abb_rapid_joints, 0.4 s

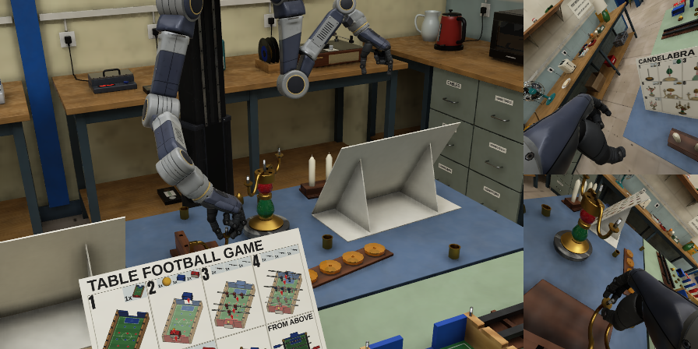R joints 71 25 -45 60 55 -85 -103, 396 -360 109, 0 1 -100, 41 91 1, 15, tips 15 31 124, 25 61 126, 5 59 125, -10 43 56, -22 42 51. L joints -11 12 68 134 8 -106 -27, 304 399 367, 0 0 -100, -88 -47 0, 43, tips 15 -7 124, 15 -87 126, 6 -44 74, -10 -40 66, -21 -39 60. Torso joints 835. Base. Camera 1387 -1201 811, -66 64 -39, 71 71 -3
T_ROB_R: MoveAbsJ [70.7,24.6,-45.3,59.9,55.2,-85.2,-102.8], vmax, fine, tool0;
T_ROB_R: g_MoveTo 14.6;
T_ROB_R: Set_thumb [14.9,30.8,124.1];
T_ROB_R: Set_index [24.9,61.3,125.6];
T_ROB_R: Set_middle [5.2,59.4,124.9];
T_ROB_R: Set_ring [-10.1,42.6,55.9];
T_ROB_R: Set_little [-21.7,41.8,51.1];
T_ROB_L: MoveAbsJ [-11.3,11.7,68.2,134.0,8.2,-105.8,-27.1], vmax, fine, tool0;
T_ROB_L: g_MoveTo 42.9;
T_ROB_L: Set_thumb [14.9,-7.2,124.2];
T_ROB_L: Set_index [14.9,-86.6,125.8];
T_ROB_L: Set_middle [6.2,-43.6,74.2];
T_ROB_L: Set_ring [-9.8,-40.3,66.3];
T_ROB_L: Set_little [-21.1,-38.8,59.5];
Set_torso [835.4];
Set_base [0.0,0.0,0.0];

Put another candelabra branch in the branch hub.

T_ROB_R: MoveAbsJ [68.9,27.4,-46.1,67.7,57.2,-88.3,-91.8], vmax, fine, tool0;
T_ROB_R: g_MoveTo 0.3;
T_ROB_R: Set_thumb [17.9,55.7,114.7];
T_ROB_R: Set_index [21.7,47.1,120.5];
T_ROB_R: Set_middle [5.2,49.6,120.7];
T_ROB_R: Set_ring [-10.3,42.8,55.6];
T_ROB_R: Set_little [-21.2,41.4,51.4];
T_ROB_L: MoveAbsJ [-11.2,11.9,68.1,134.0,8.0,-105.8,-27.2], vmax, fine, tool0;
T_ROB_L: Set_thumb [14.9,-6.9,124.3];
T_ROB_L: Set_index [14.9,-86.8,125.8];
T_ROB_L: Set_middle [6.2,-43.6,74.3];
T_ROB_L: Set_ring [-9.9,-40.3,66.3];
T_ROB_L: Set_little [-20.8,-38.9,59.6];
Set_base [0.1,0.0,0.0];
